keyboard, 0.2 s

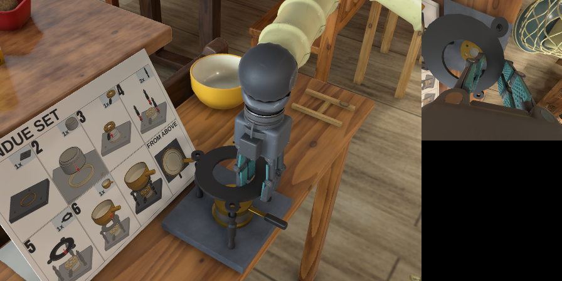R 85 623 595, 0 100 0, 83 0 -55, 38. Camera 770, 0 66 75, 100 0 0

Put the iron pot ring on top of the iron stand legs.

> d1 x38
